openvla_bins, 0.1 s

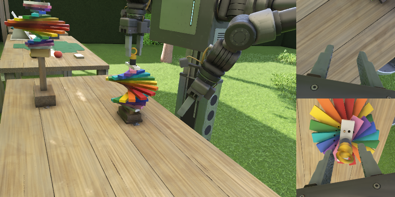R -54 -171 876, -9 93 36, 67 -21 71, 42. L 114 34 760, -47 76 46, 36 -31 88, 42. Base. Camera 427, 9 -93 -36

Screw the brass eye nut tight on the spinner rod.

126 118 125 128 128 128 98 128 128 128 128 128 128 98 128 128 128
